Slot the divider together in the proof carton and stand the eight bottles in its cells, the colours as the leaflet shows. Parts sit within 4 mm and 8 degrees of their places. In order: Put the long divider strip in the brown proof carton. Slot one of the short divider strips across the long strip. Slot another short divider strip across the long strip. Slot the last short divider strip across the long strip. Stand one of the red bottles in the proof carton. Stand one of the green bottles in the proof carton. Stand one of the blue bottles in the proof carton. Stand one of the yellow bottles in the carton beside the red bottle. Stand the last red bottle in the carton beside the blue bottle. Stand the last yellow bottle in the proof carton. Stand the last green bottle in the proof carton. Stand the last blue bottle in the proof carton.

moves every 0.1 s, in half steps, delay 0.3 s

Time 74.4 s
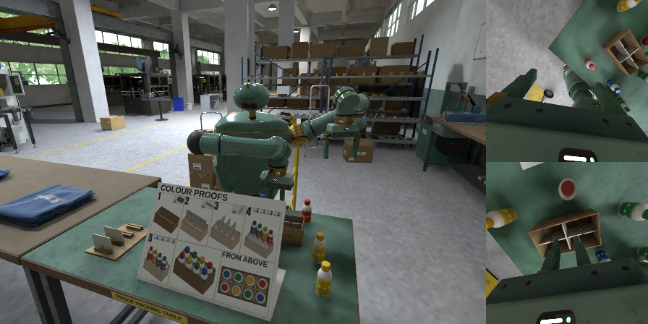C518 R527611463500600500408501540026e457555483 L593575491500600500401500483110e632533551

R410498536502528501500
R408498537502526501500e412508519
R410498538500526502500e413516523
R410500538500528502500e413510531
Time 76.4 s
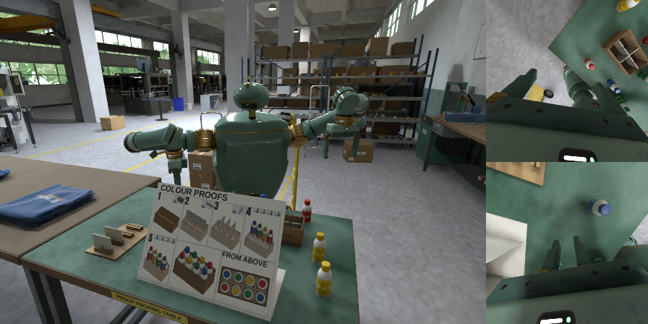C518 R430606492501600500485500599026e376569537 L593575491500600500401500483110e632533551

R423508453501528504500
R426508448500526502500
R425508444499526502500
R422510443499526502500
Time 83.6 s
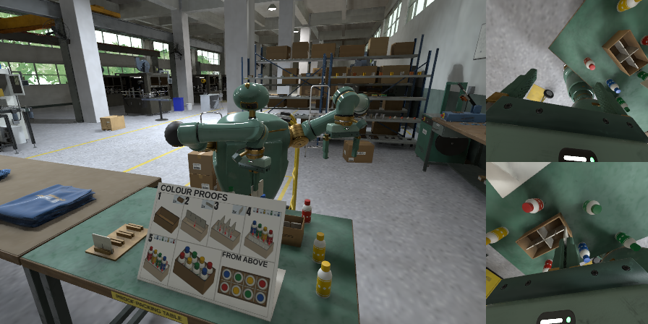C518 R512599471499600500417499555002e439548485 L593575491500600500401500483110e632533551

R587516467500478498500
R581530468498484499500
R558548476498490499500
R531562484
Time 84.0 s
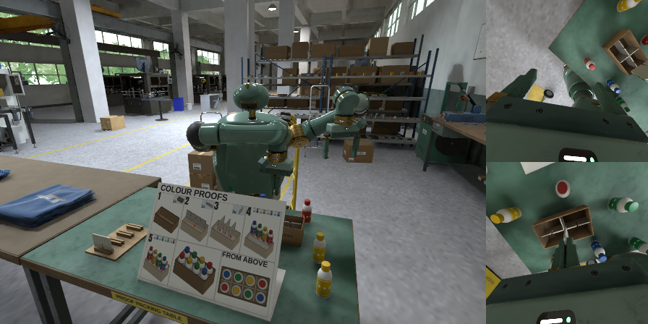C518 R530601463500600500408500539002e459549484 L593575491500600500401500483110e632533551

R513554493
R504538499
R500518502
R500506502
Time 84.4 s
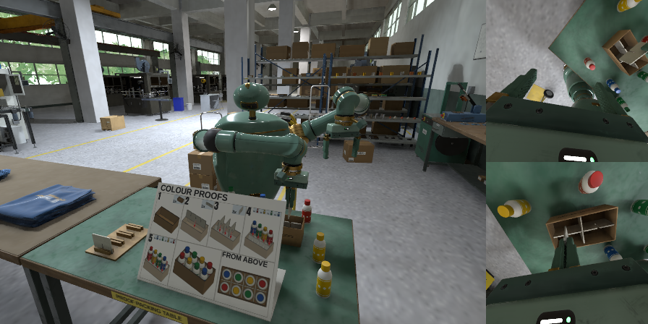C518 R541612459500600500406500533002e473555486 L593575491500600500401500483110e632533551

hold
hold
R499502496
R500504492
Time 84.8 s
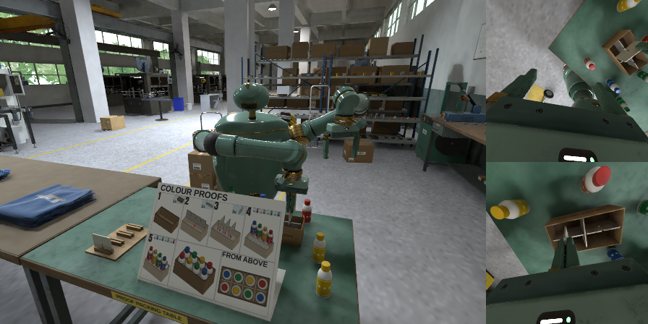C518 R541615459500600500406500533002e474558485 L593575491500600500401500483110e632533551

R501508494
R501508498
R500508500
R498506500
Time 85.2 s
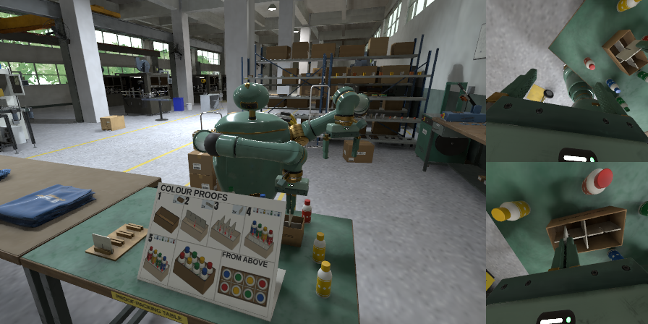C518 R541616458500600500406500533002e474558485 L593575491500600500401500483110e632533551

hold
hold
hold
R500500502
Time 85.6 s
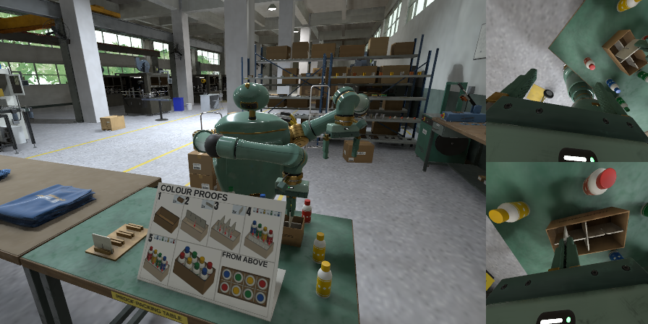C518 R541618457500600500406500533002e474560485 L593575491500600500401500483110e632533551

R500502500
R498502500
R499504502
R500504502
R500506500
R500508500
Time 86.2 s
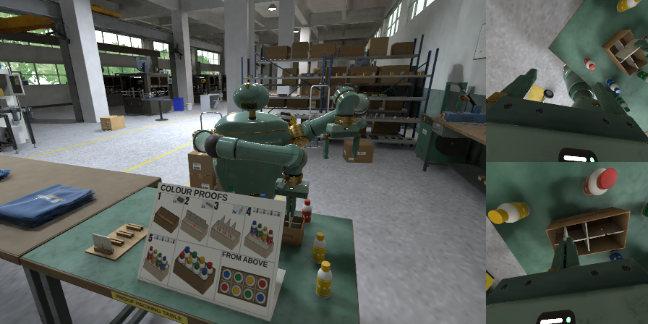C518 R541618457500600500406500533002e474560485 L593575491500600500401500483110e632533551

R500508502
R499508502
R499508502
R498508500
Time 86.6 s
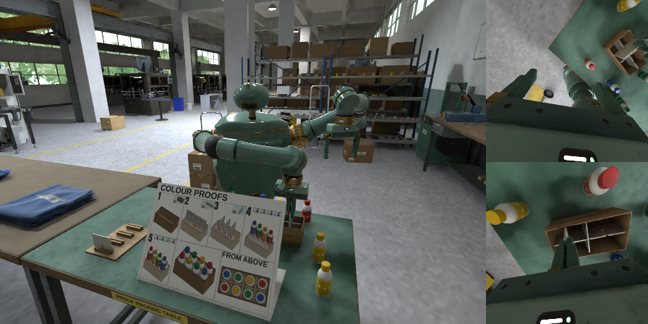C518 R541620457500600500406500533002e474561485 L593575491500600500401500483110e632533551

R500508500
R500508500
R500508502
R499508502
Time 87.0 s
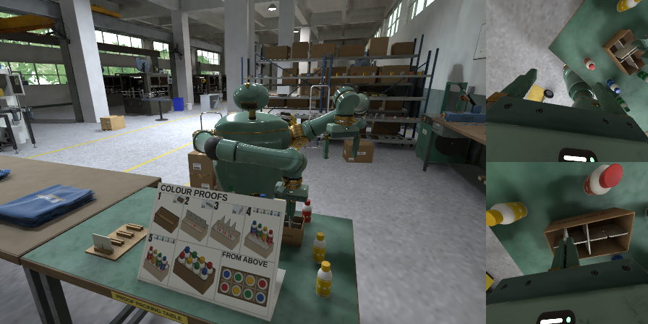C518 R541622457500600500406500533002e474562485 L593575491500600500401500483110e632533551

R498508500
R498508500
R499508502
R499508502
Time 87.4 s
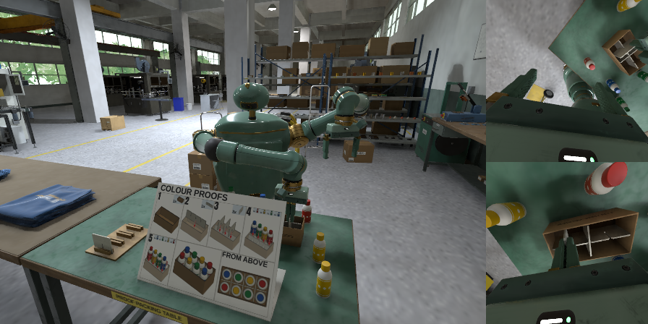C518 R541624458500600500406500533002e474563484 L593575491500600500401500483110e632533551

R500506502
R500506502
R500508502
R500508500
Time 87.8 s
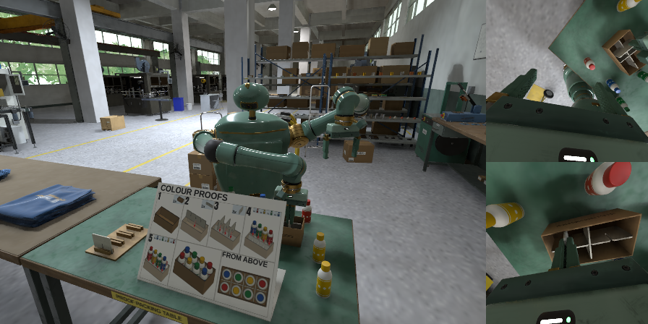C518 R541626458500600500406500533002e474564484 L593575491500600500401500483110e632533551

R500508500
R500508500
R500508500
R500508502
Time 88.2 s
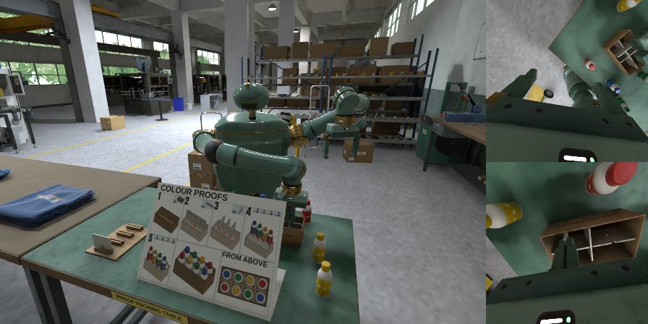C518 R541628458500600500406500533002e474565484 L593575491500600500401500483110e632533551

R499508502
R498508500
R498508500
R500508500
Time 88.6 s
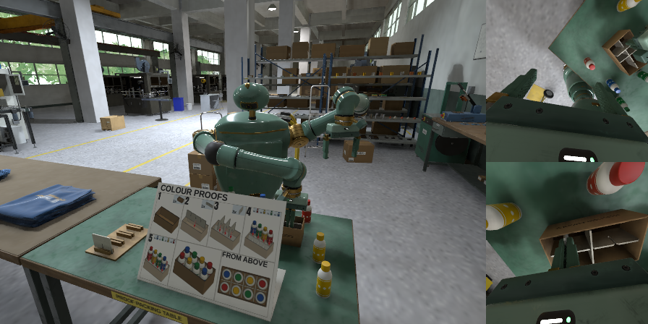C518 R541630458500600500406500533002e474567484 L593575491500600500401500483110e632533551

R500508500
R500508500
R498506500
R499504502
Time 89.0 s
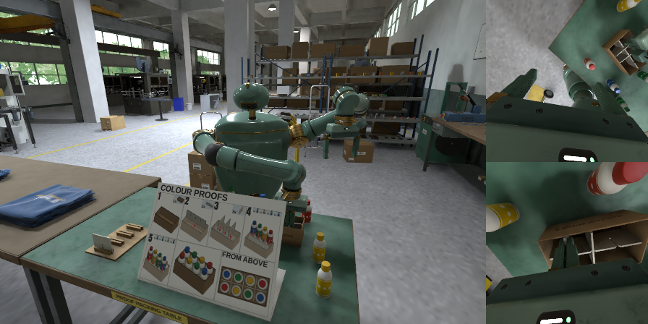C518 R541632457500600500406500533002e474568484 L593575491500600500401500483110e632533551

R499502502
R498502500
R500502500
R500504500
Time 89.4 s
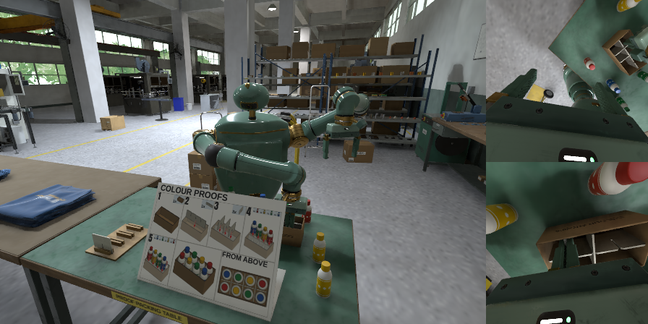C518 R541634458500600500406500533002e474569484 L593575491500600500401500483110e632533551

hold
R500500500
hold
hold
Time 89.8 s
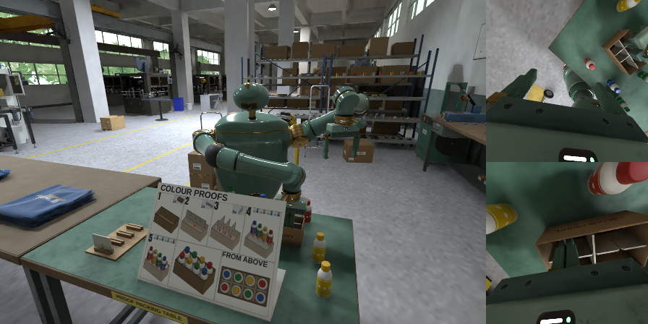C518 R541634458500600500406500533002e474569484 L593575491500600500401500483110e632533551

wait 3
R498500500500500500516
hold
hold
R500498502
hold
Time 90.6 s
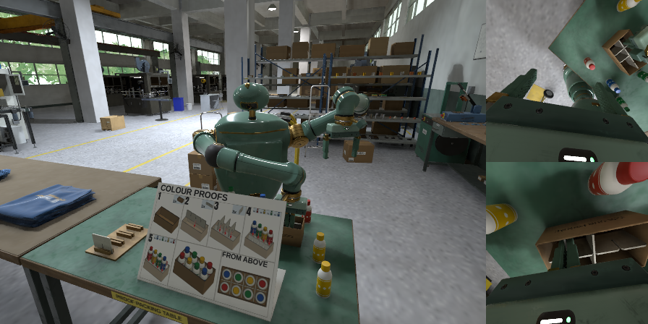C518 R541634457500600500406500533017e474569484 L593575491500600500401500483110e632533551

hold
R500496500500500500504
R500486500
R500474502500500500504
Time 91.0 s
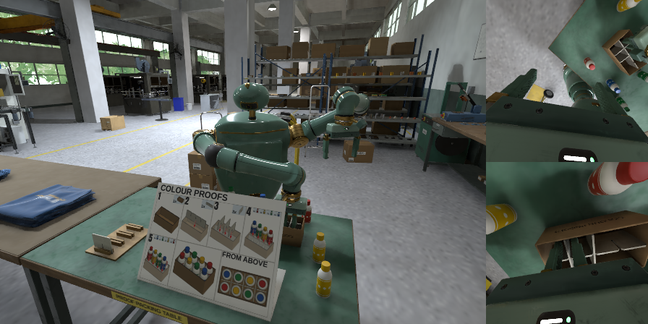C518 R541634457500600500406500533018e474569484 L593575491500600500401500483110e632533551

R500464502
R500456500
R499458502
R499462504
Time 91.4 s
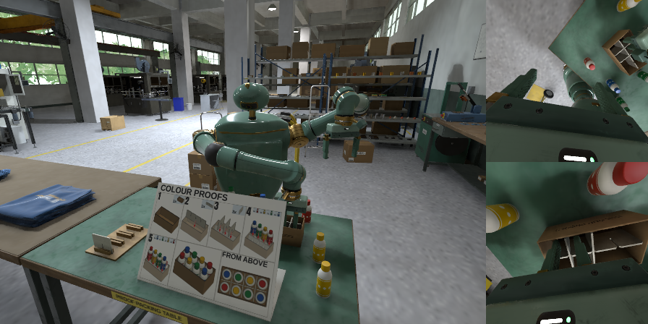C518 R541631457500600500406500533026e474567484 L593575491500600500401500483110e632533551

R499450504500502500500
R496436507500506500500
R473432515500514500500
R447440521500520500500
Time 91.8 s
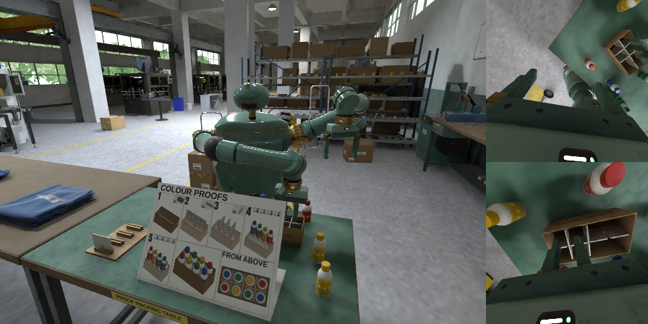C518 R541623458500600500406500533026e474562485 L593575491500600500401500483110e632533551

R424464526500522500500
R411486534500522500500
R411496534502522501500
R415498533502524501500
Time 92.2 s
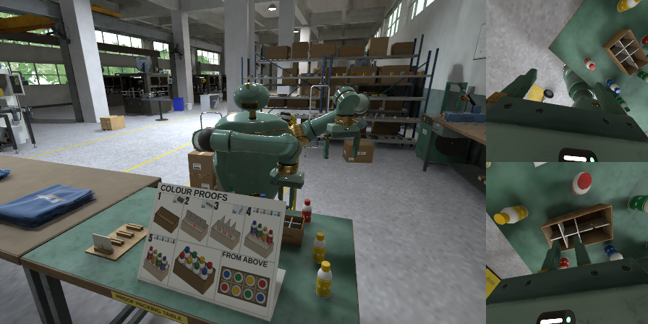C518 R535609460500600499409501542026e467553484 L593575491500600500401500483110e632533551

R416498535502524501500e409508505
R412498538500524502500
R412498538500524502500
R412496538502524501500
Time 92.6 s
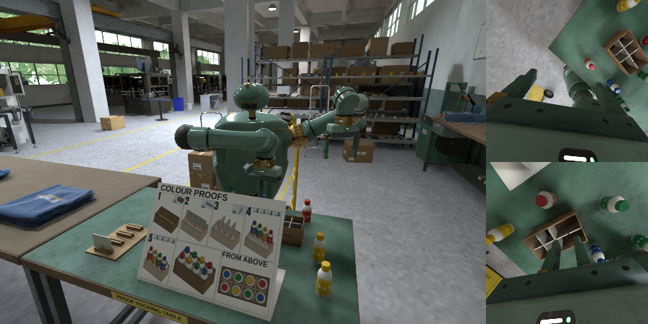C518 R517607467501600499418501557026e446551483 L593575491500600500401500483110e632533551

R416496535502522501500
R415498533502522501500
R415498533502524500500
R416498535500524500500
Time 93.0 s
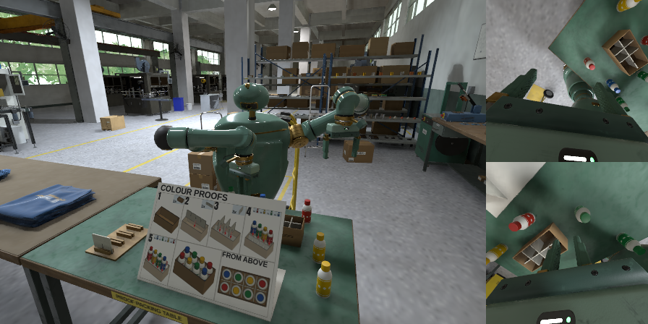C518 R498606475500600499429501571026e426552487 L593575491500600500401500483110e632533551

R414496537500524502500
R414494535502524501500
R410494536502524501500
R408494535500522502500
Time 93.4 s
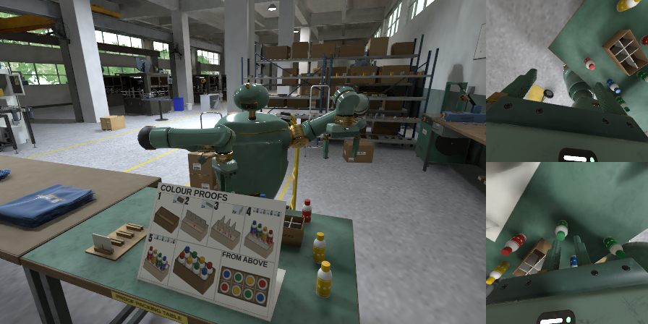C518 R480605482501600499443501582026e408554496 L593575491500600500401500483110e632533551

R409496534500522502500
R411498532502524501500
R410502528502524501500
R407504524500522502500
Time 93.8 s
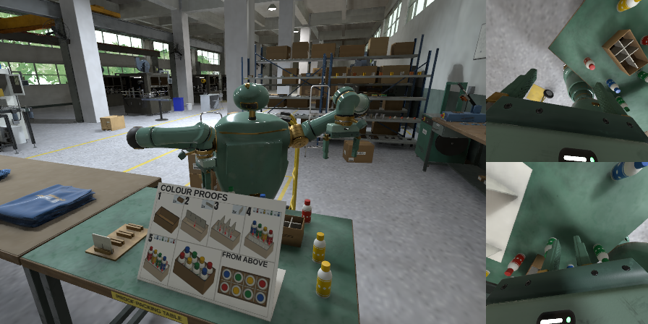C518 R460604489500600499458501591026e391557511 L593575491500600500401500483110e632533551

R405502517500524502500
R406500504500524502500
R407502491500522502500
R409504481500524502500
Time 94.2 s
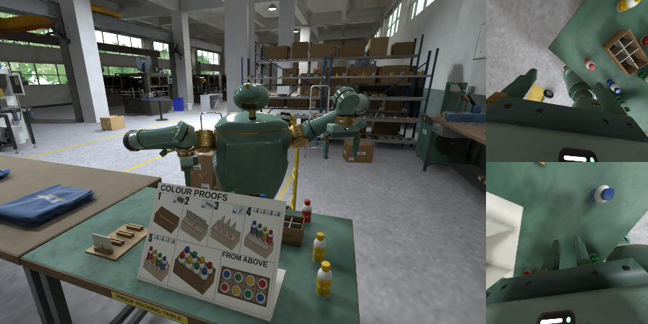C518 R440604495500600499474501597026e378565530 L593575491500600500401500483110e632533551

R414504469501524504500
R422504459501522504500
R426504448500522502500
R428506441500524502500
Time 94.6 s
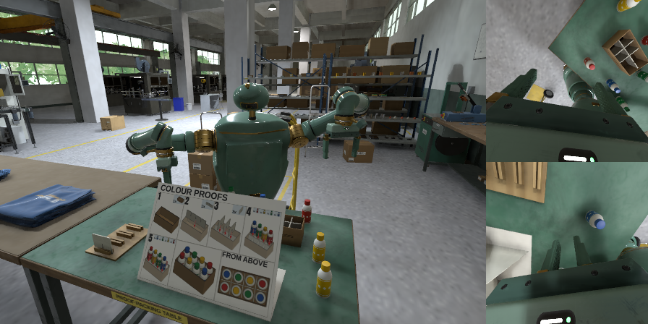C518 R420604493501600499492501600026e374573545 L593575491500600500401500483110e632533551

R431508436500524502500
R432510432499524502500
R436510431499524502500
R442510432499522502500
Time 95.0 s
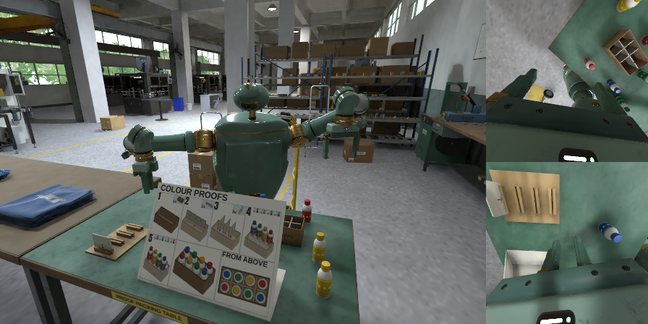C518 R404605482500600500509500600026e374573544 L593575491500600500401500483110e632533551

R441508428499520502500
R441510428499518502500e520476446 Le500500498
R440512430
R439516433
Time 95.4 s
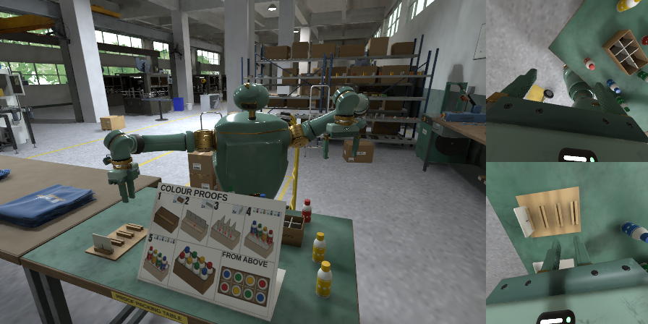C518 R391607467500600500527500596026e376570536 L593575491500600500401500483110e632533551

R447538441
R457556449
R472566468
R487568487
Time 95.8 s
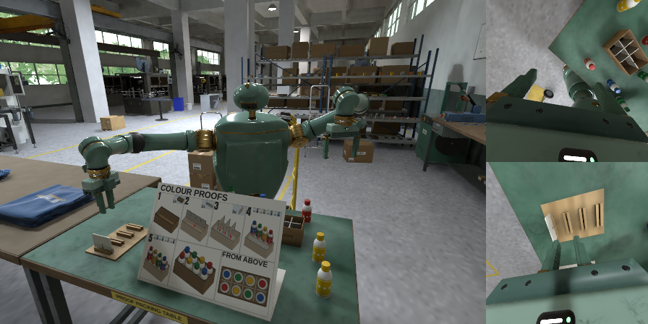C518 R378610452500600501534499594026e381565523 L593575491500600500401500483110e632533551

R493554498
R495538503498502500497
R497528503
R499522502500500500497
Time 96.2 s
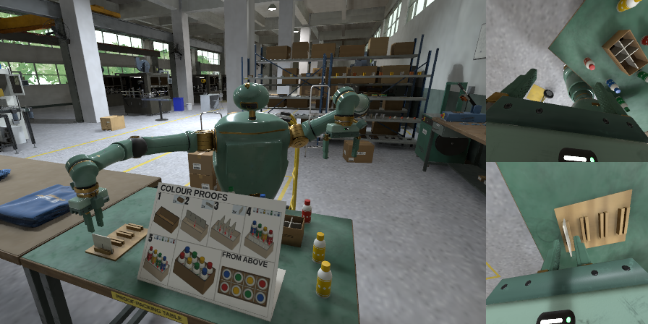C518 R372624444500600501534500594026e386568516 L593575491500600500401500483110e632533551

R499514502
R499508502500500500496
hold
R500500500
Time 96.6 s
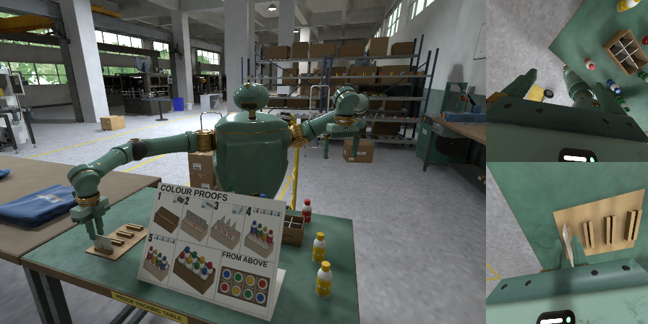C518 R371631445500600500535500594020e385571516 L593575491500600500401500483110e632533551

hold
hold
R498502500
R498502500500500500497
hold
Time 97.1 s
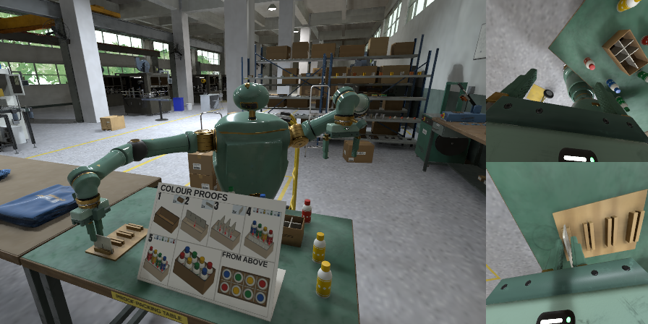C518 R371632445500600500535500594016e385571516 L593575491500600500401500483110e632533551

R500500502
R500500502500500500497
hold
R500500500500500500497
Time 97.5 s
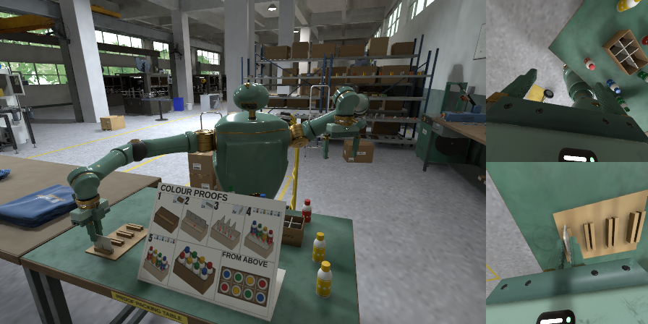C518 R371632445500600500535500594013e386571515 L593575491500600500401500483110e632533551

hold
R500498502498500500497
hold
R499498502500500500500
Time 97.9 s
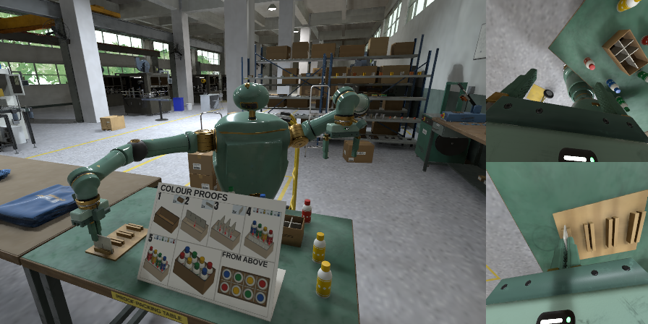C518 R371633445500600500535500594004e386571515 L593575491500600500401500483110e632533551

hold
hold
R500498500500500500506
hold
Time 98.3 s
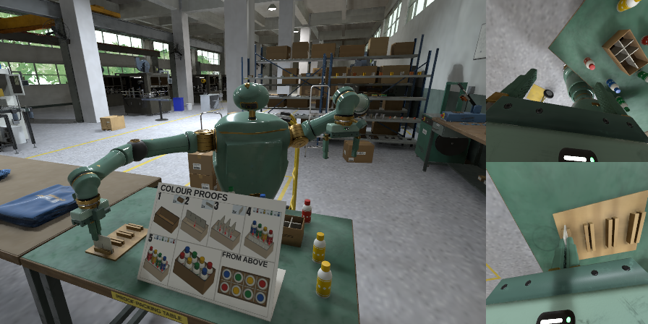C518 R371632445499600500535500594002e385571516 L593575491500600500401500483110e632533551

hold
R502488500
R502472501
R500452502
R499436504
R504422509
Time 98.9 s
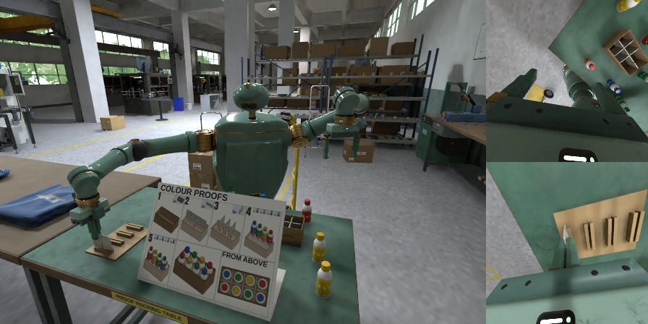C518 R371631445500600500535500594002e385571516 L593575491500600500401500483110e632533551

R514416515
R530422530
R544436545502498500500
R552456555502490500500
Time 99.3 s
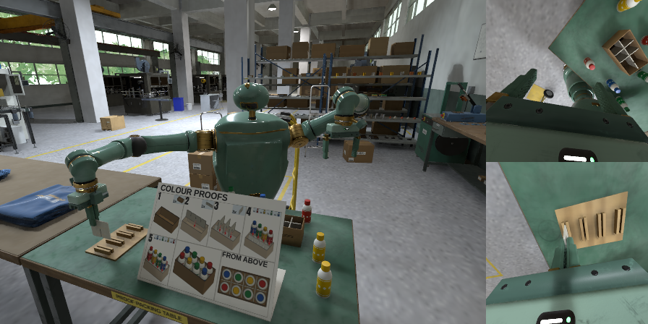C518 R372616446499600499535501594002e385567517 L593575491500600500401500483110e632533551

R560474562502482500500
R565488567502476500500
R566494569502474500500
R566494569501472498500
